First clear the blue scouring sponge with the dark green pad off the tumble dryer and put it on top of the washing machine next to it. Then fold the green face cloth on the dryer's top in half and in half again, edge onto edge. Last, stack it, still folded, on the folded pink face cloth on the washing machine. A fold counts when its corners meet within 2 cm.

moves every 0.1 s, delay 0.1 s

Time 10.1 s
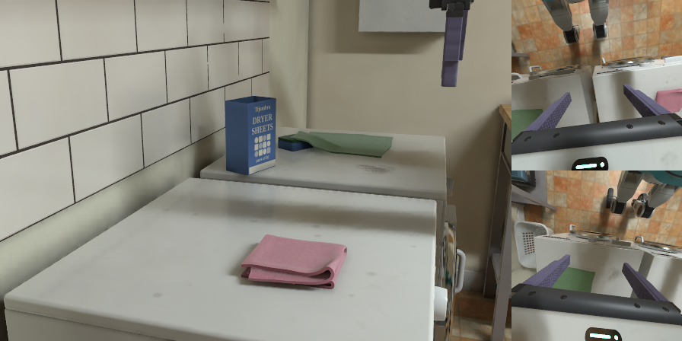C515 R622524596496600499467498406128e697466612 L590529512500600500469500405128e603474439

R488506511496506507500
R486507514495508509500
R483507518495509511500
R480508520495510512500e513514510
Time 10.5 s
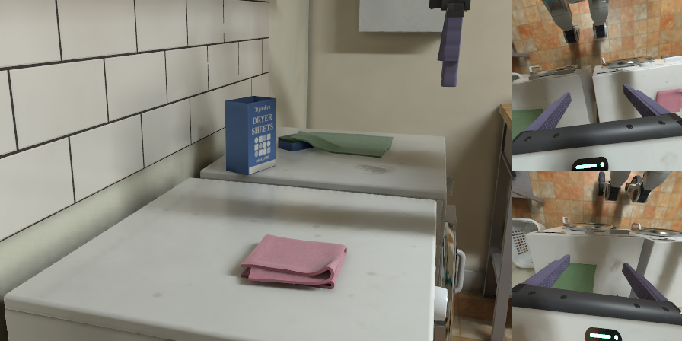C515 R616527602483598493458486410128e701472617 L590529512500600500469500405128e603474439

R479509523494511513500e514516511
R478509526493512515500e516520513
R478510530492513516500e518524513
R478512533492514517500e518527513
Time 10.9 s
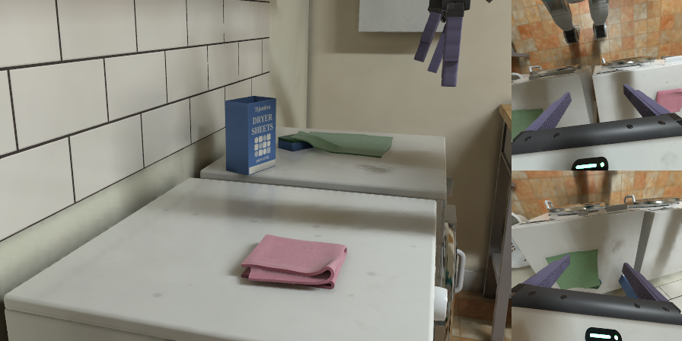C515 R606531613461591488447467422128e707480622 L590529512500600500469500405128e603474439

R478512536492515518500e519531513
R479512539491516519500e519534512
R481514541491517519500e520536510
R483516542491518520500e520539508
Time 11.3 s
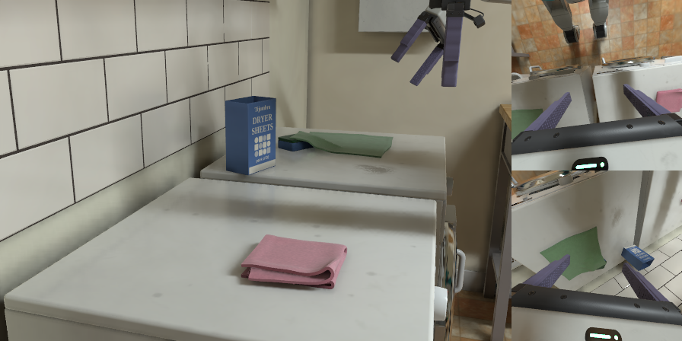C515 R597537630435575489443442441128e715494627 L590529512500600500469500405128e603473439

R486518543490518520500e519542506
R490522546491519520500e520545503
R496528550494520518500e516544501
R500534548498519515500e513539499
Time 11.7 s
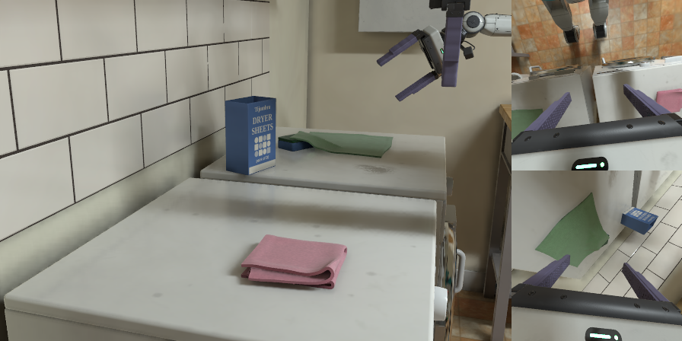C515 R593545647416555500449422463128e721508628 L590529512500600500469500405128e603474439

R501537540500516512500e508534498 Le500500500
R500538529501512511500e503534497
R496536515501509511500
R494538501501505511500e497530496
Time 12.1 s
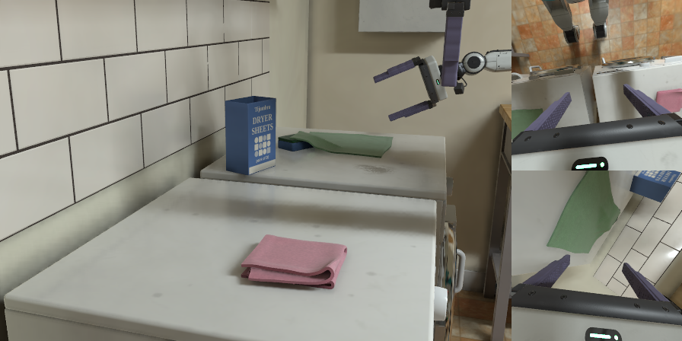C515 R593561663409538518458413473128e725524627 L590529512500600500469500405128e603473439

R489529491505500509500e495525496
R487518490511496504500e490514499
R487506492518493500500e488503502
R488504492521492497500e490498503
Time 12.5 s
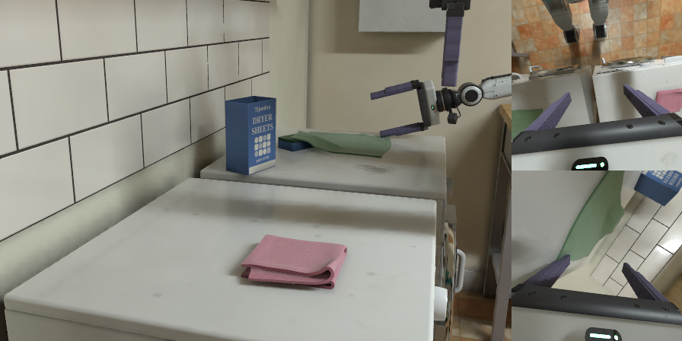C515 R588570659406526520468413462127e723534626 L590529512500600500469500405128e603473439

R489503493521491497500e488493503
R487500491523489498500e488495503 Le500501500
R480491486530485502500e485503501
R470483475538480507500e478512499
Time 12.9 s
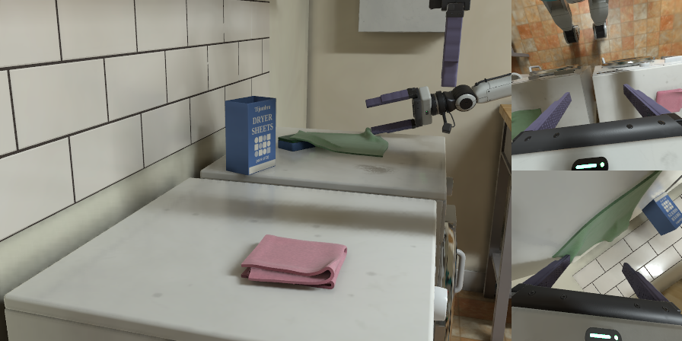C515 R581569655403521513476437426128e716533628 L590529512500600500469500405128e603474439

R462480461546475510500e470515498
R462481451548474512500e466512498
R468485445548474512500
R473491441547473511500
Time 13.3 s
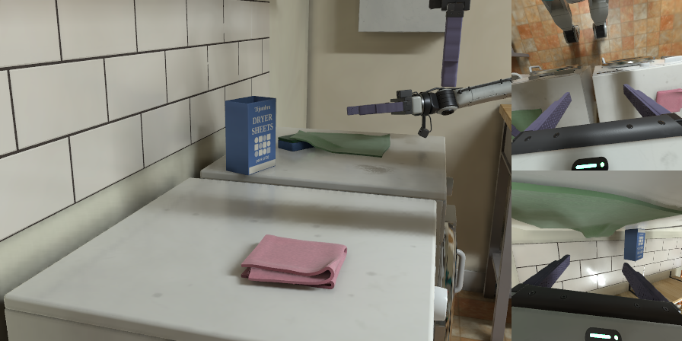C515 R567562638401506487512492401128e706537627 L590529512500600500469500405128e603473439

R478498441546472510500e463498496
R483504443545472509500e463491496
R489509449544472509500e464488495
R494513457543472508500e466485494
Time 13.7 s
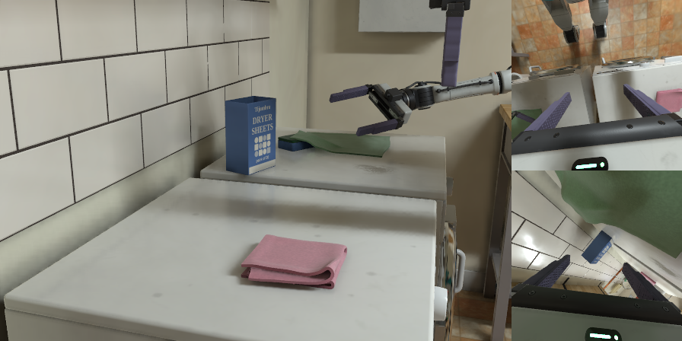C515 R558562613413514453545559433128e689537626 L590529512500600500469500405128e603473439

R498516467542472506500
R502516477541473505500
R505516488539474503500
R507514500537476502500e476476492
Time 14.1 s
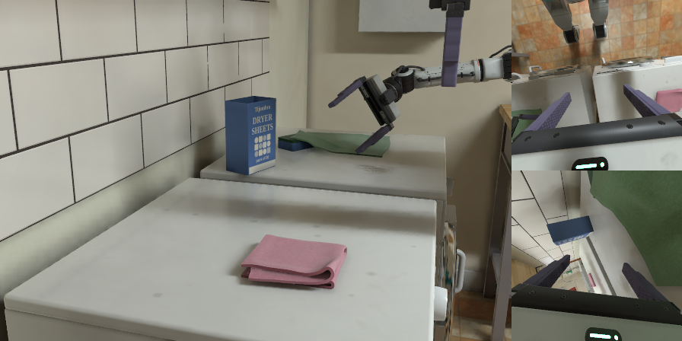C515 R558569600434543438552585503128e675530623 L590529512500600500469500405128e603473439

R509511510535477500500e477474491
R510507517533479498500e479474491
R511504522530481496500e482476490
R514502526528483493500e484477489
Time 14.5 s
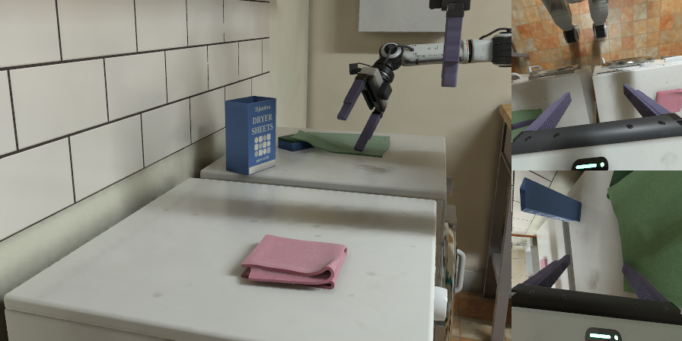C515 R562573606457577452540564566128e663517618 L590529512500600500469500405128e602473439

R518501528526486490500e485476489
R520500529523490488500
R520497528520493488500
R518494527518495489500
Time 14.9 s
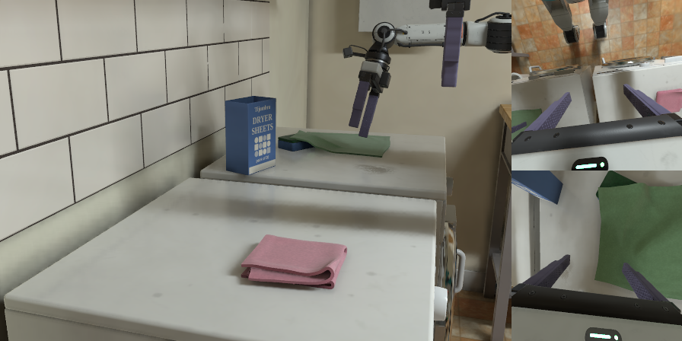C515 R569573617476593474535533587128e659510615 L590529512500600500469500405128e603474439

R516492525516497490500
R514490522513498491500
R512490518511498493500
R509492513508499495500
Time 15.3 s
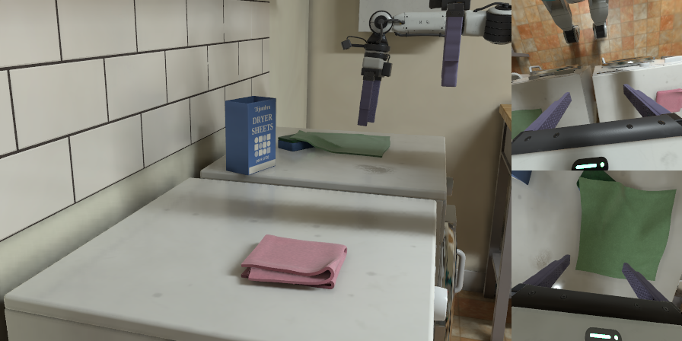C515 R577569628491600497533506594128e655503611 L590529512500600500469500405128e603474439

R506494509505500496500
R503497505503500498500
hold
hold
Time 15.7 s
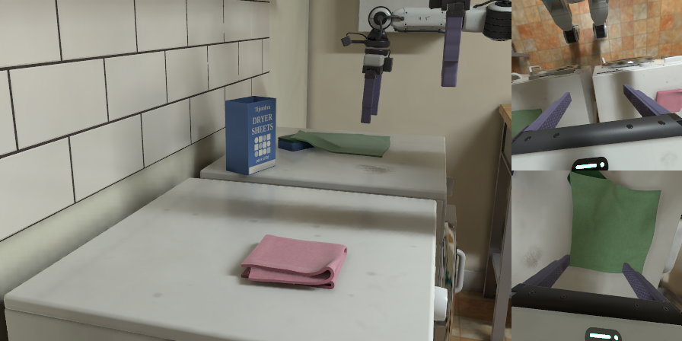C515 R579567631495600502533500594128e655502610 L590529512500600500469500405128e603474439

R498517502500498500482
R497535503500496501500
R498542503500496501500
R499536502
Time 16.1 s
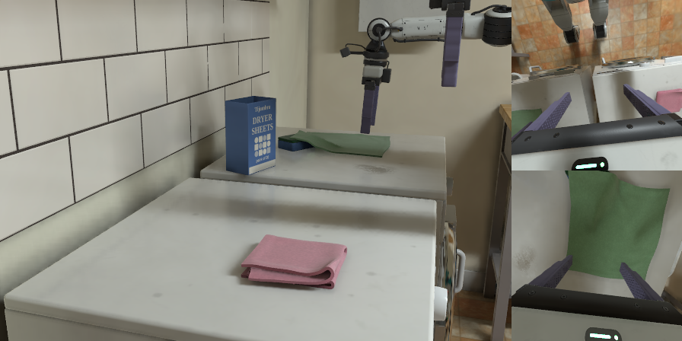C515 R578577632494600502530500596110e654505611 L590529512500600500469500405128e603474439

R500528500
R500520500
R500510500
R500503500
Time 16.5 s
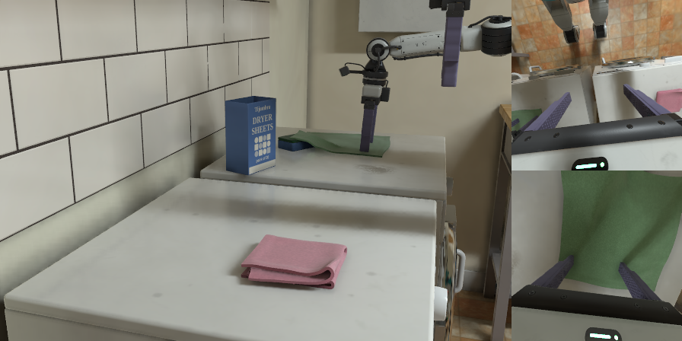C515 R578588632494600502529500596110e654511611 L590529512500600500469500405128e603474439

hold
hold
R511502494 L497509494502487499460
R522502487 L494518488505473497460
R528502483 L493521484506468496460
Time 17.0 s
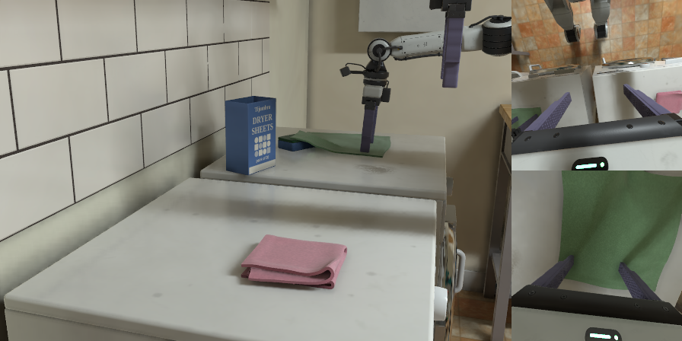C515 R581588630493600502529500596110e660509616 L589532510501600502482502402128e602475434

R528502482e527490517 L493520485506468497500e500506470
R526502480 L493521486505468497473e502505471
R523502477500501499500 L493520485505469497500e502507472
R517502472 L492520485506469496500e503508471
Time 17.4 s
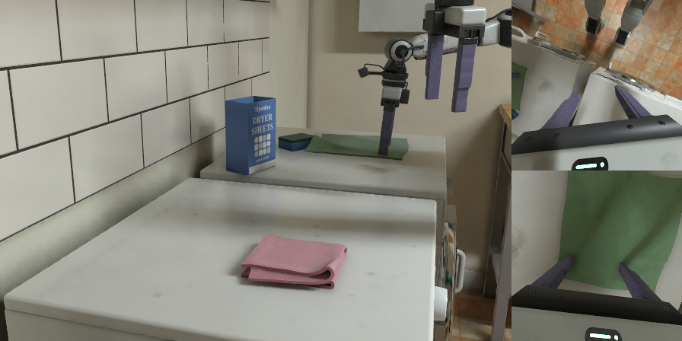C515 R591588622493600502529500596110e671506622 L586541504502599512531511405086e602478421

R512502467 L492521485506468496500
R505502463 L492521485506468497500
R500502462 L491520485505468497500
R496502462 L491520485505469497500
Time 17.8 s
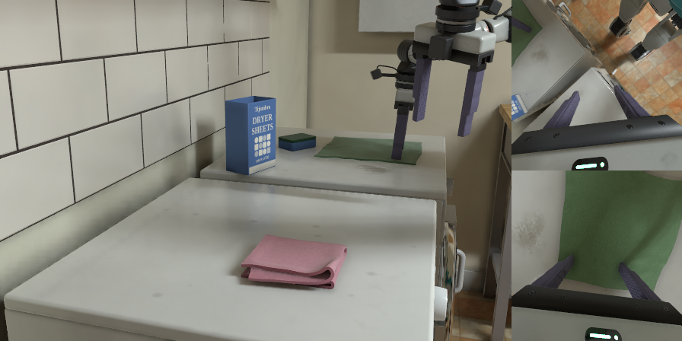C515 R595588610493600503530500596110e672504622 L583549498500598520567515428084e603481412

R495502462499501499500 L492520485505470497500e508507478
R495502461 L494515488505476497500e508504483
R495502461 L495510492503483498500
R495502462 L497506496501491499500
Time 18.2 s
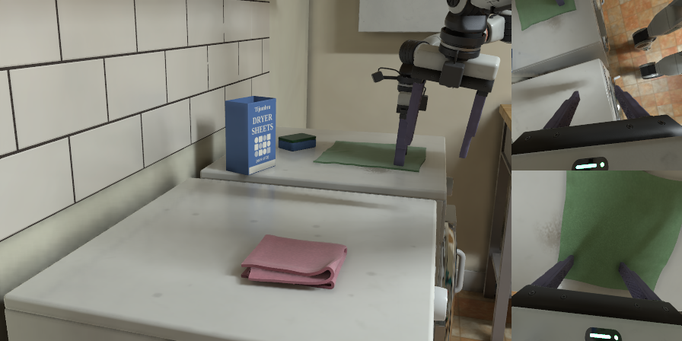C515 R592588594493600502531500595110e665503618 L580557492494596527592515464084e606484403

R495502462
R495502461e481494484
R495500463e481494483
R496489475
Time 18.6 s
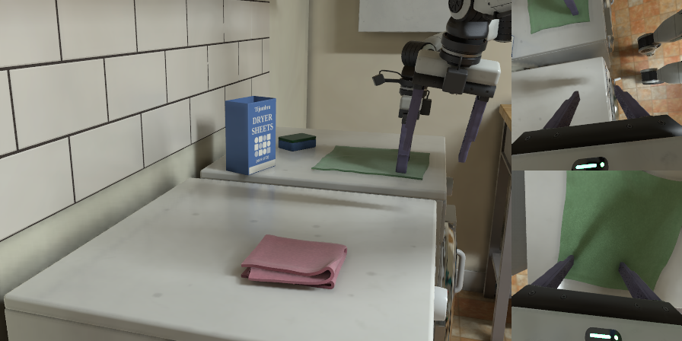C515 R589588576494600502531500595110e655501611 L579558491493596527595515471084e607485401

R497477489500501500500
R493470503501502502500
R486472513503503505500
R474481526506506509500
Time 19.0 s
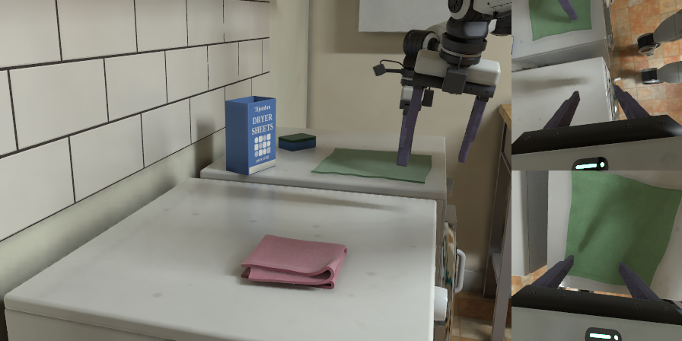C515 R587578573492600504532499595110e655497609 L579558491493596527595515471084e607485401

R464489536509508514500
R459493541510509515500
R459493541510510515500
R460493541510510516500
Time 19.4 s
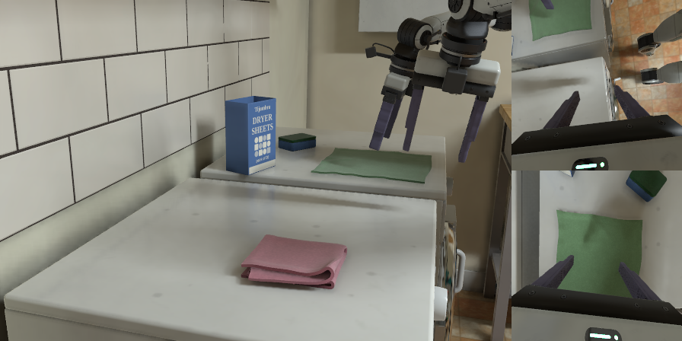C515 R571573588475595518545495589110e655496608 L579558491493596527595515471084e607485401

R460493541510510516500e494500494
R460492541510509515500
R459491541510509516500
R460492541510510516500
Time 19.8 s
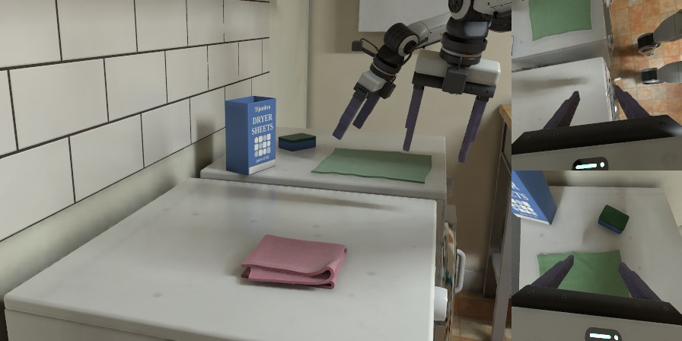C515 R554569606459583536558494581110e651497605 L579558491493596527595515471084e607485402

R461491541511510516500
R461491541511509516500
R463491539510509515500
R471493531508507512500
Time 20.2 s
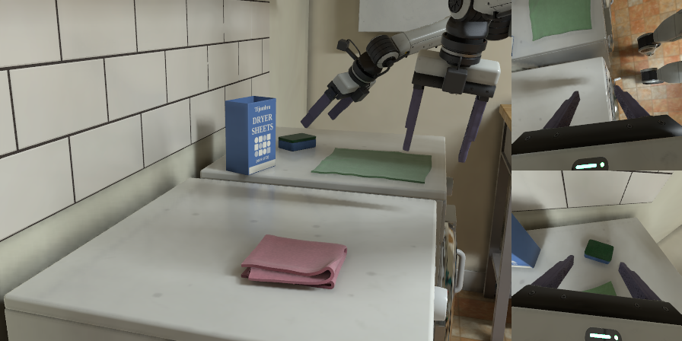C515 R538566625449566555571497570110e643504598 L579558491493596527595515471084e607485402

R479495520506505509500
R489497510
R496499503
R500500501501500501500
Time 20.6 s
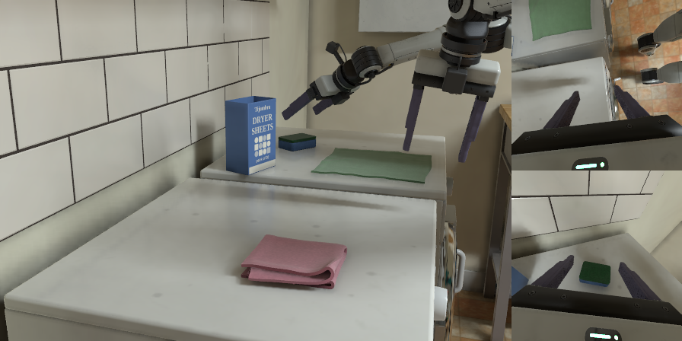C515 R530563632446557562576500565110e640508594 L579558491493596527595515471084e607485402

R500501500
hold
R501504499500500500512
R504521498500503500500
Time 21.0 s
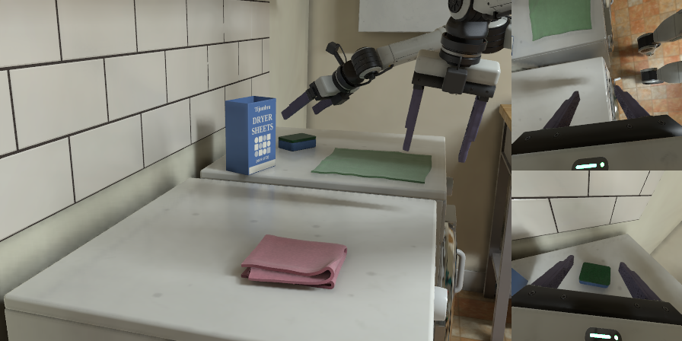C515 R530564632446556563576500565110e640508594 L579558491493596527595515471084e607485401

R506538498500506500500
R504542498
R502535499e495519492
R502525500e495513493
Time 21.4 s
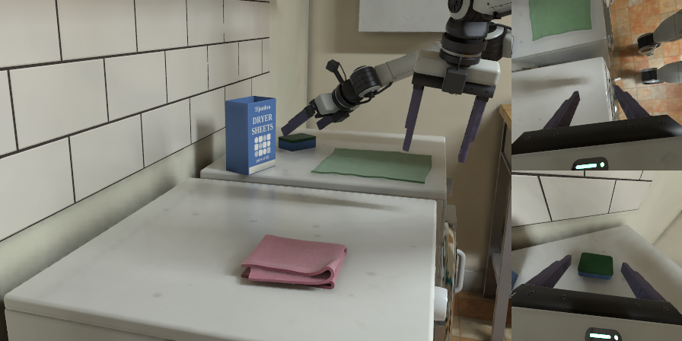C515 R532579632449556566579500561122e637517590 L579558491493596527595515471084e607485402

R500517499500500500500e497509494 Le500501499
R500509499
R500504499
hold
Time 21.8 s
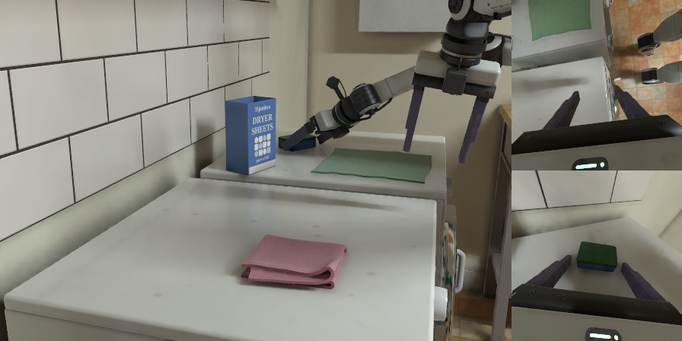C515 R532585631450556566579500561122e636520589 L579558491493596527595515471084e607485401

hold
R500500500500500500460
R500500500500500500460
R500499500500500500460
hold
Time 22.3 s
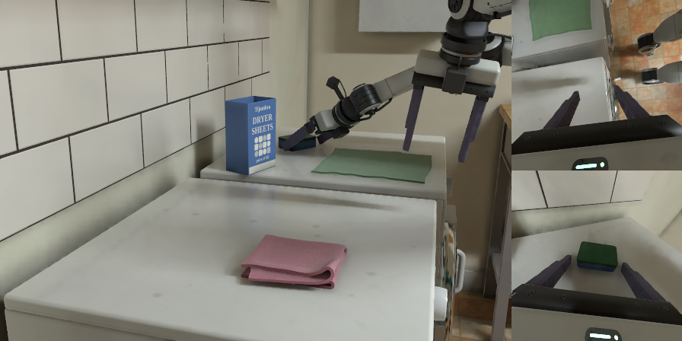C515 R532585631449556566579500561122e636520589 L579558491493596527595515471084e607485401

hold
hold
R500500500500500500460
R500500500500500500471
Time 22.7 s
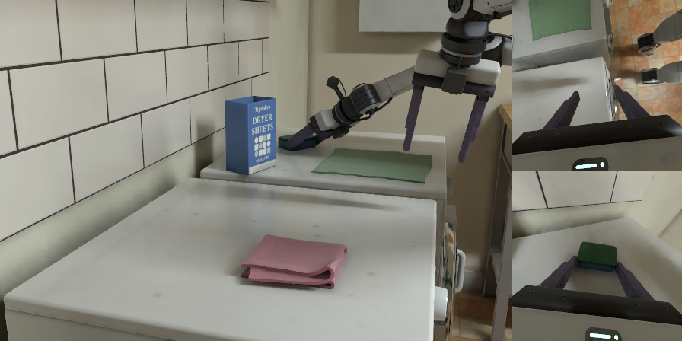C515 R532585631450556566579500561083e636520589 L579558491493596527595515471084e607485401

hold
hold
R500498500
R500481500
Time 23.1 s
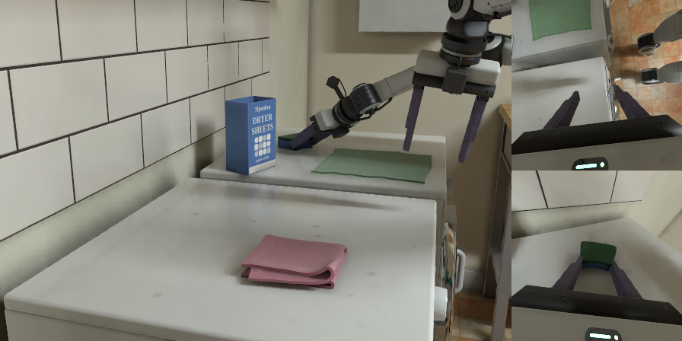C515 R532585631450556566579500561065e636520589 L579558491493596527595515471084e607485401

R500464499
R501458492
R501464482500497500500
R500478476500491500500
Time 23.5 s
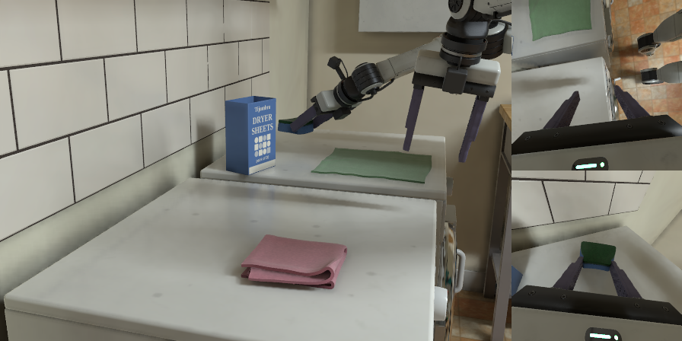C515 R533569627448556565578500563065e639509593 L579558491493596527595515471084e607485401

R500491472500485500500
R501498464499482500500
R502499457499482499500
R502500453500482499500e509488508
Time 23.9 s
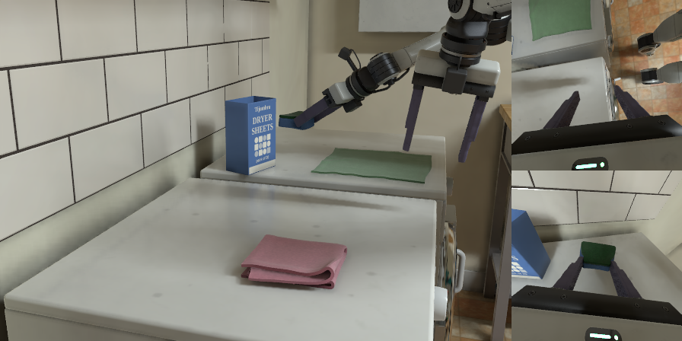C515 R533566612434556550560500580065e645502600 L579558491493596527595515471084e607485401

R502500453500482500500e507490506
R503501453500482500500e508493507
R503501453500481500500e506495506
R503501452499481500500e505497505
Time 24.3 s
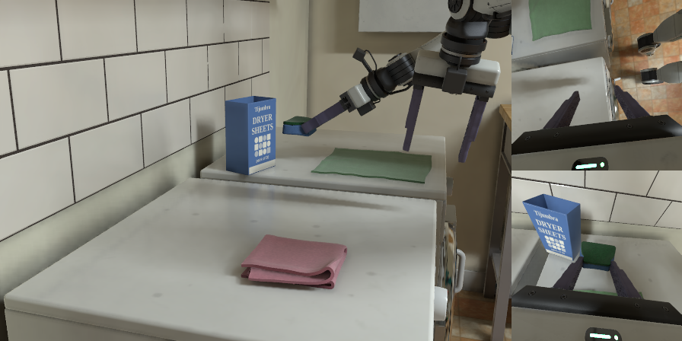C515 R534566591423556530536500593065e648499602 L579558491493596527595515471084e607485401

R503500452499482500500e503496502
R504499453500482500500
R504500453500481500500
R504501453499481500500
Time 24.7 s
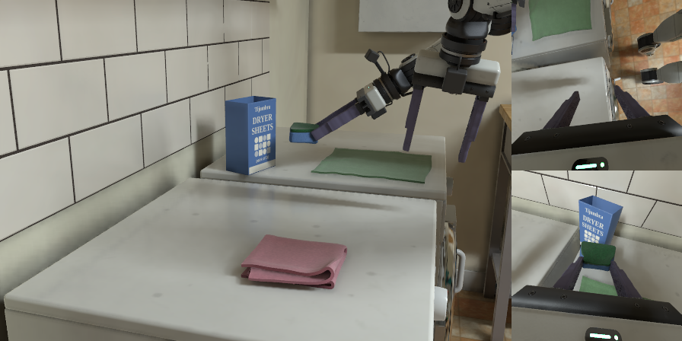C515 R535566570417556507509500600065e649498603 L579558491493596527595515471084e607485401

R505500452500482500500e497496495
R506500452500482500500
R506500452500481499500e496502496
R505500452499481499500e495501494
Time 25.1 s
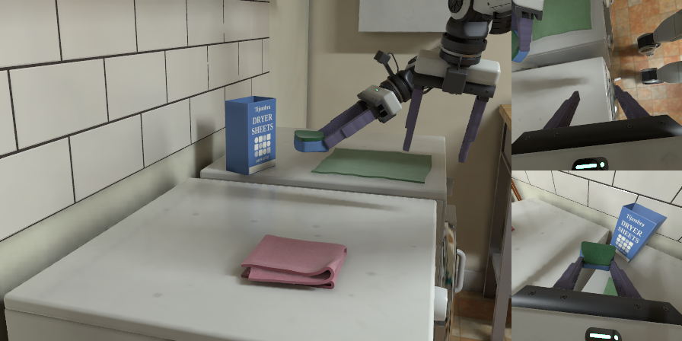C515 R537566552418556488485500599065e647497602 L579558491493596527595515471084e607485401

R505500453499482500500e492496488
R506499452500482500500e491491484
R507500453500481500500e490486479
R507501460500481500500e490480473
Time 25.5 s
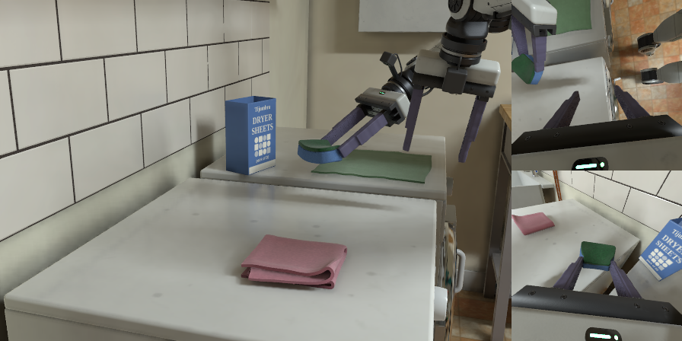C515 R539566531425556465458500591065e644496597 L579558491493596527595515471084e607485401

R506505467500483500500
R504512473499489500500
R503523478500494500500
R502533487
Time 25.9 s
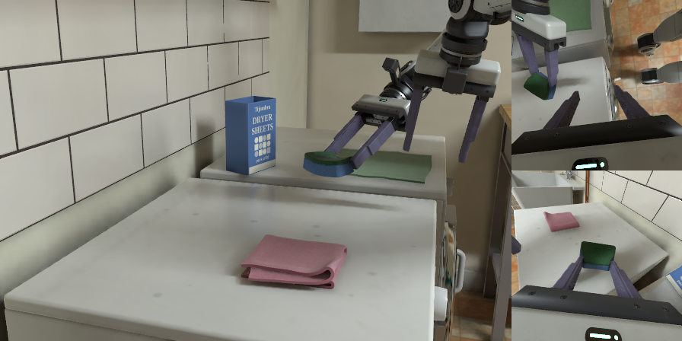C515 R542572516434556450439500579065e638494586 L579558491493596527595515471084e607485401

R501535496
R501528500
R500519501
R500510500
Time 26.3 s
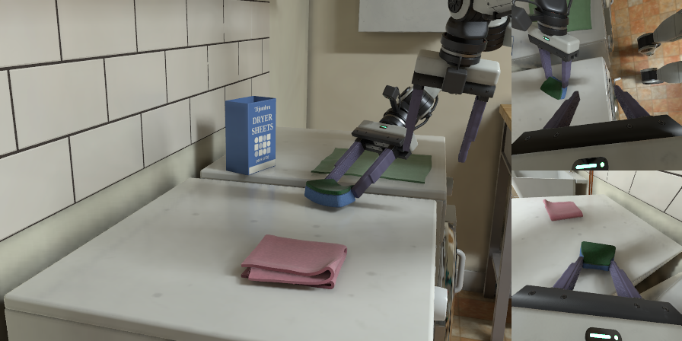C515 R542584515435556450439500579065e637508589 L579558491493596527595515471084e607485401

hold
hold
hold
R500501500500500500540
R500500500500500500540
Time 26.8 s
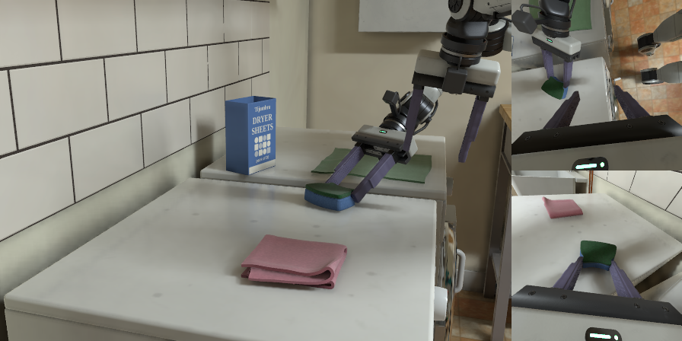C515 R542585515434556450439500579065e637510590 L579558491493596527595515471084e607485401

R500500500500500500540
R500500500500500500540
R500500500500500500534
hold
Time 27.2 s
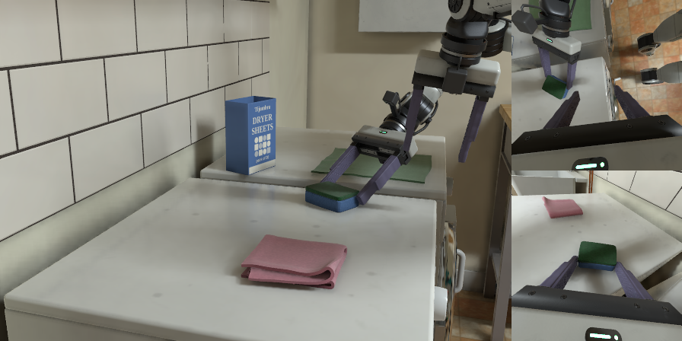C515 R542585515434556450439500579103e637510590 L579558491493596527595515471084e607485401

hold
hold
hold
hold
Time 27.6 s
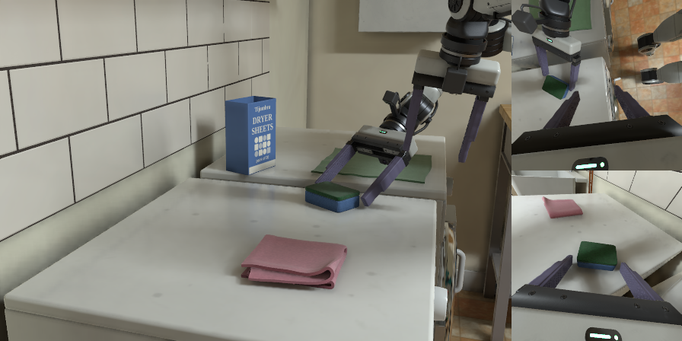C515 R542585515434556450439500579116e637510590 L579558491493596527595515471084e607485401

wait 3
Re501506503
Re503513507
Re504517509
Re504520508
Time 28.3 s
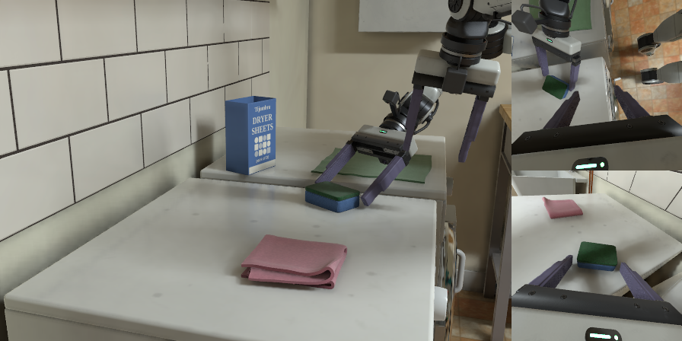C515 R542585515434556450439500579116e638512591 L579558491493596527595515471084e607485401

Re505523508
Re507525508
Re507528506
R500501500e507530504
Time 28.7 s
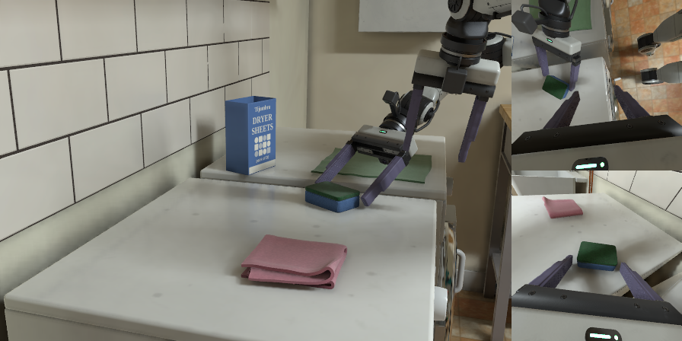C515 R542584515435556450439500579116e641525595 L579558491493596527595515471084e607485401

Re508530503
Re508530500
Re508530498
Re508531495
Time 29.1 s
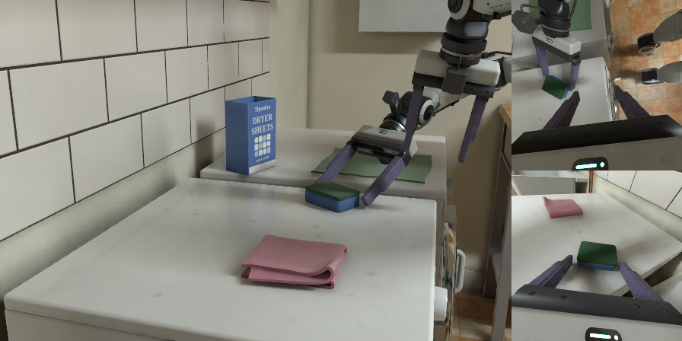C515 R542585515435556450439500579116e643535596 L579558491493596527595515471084e607485401

R500490500e505519497
R500470499
R502457503
R507457510
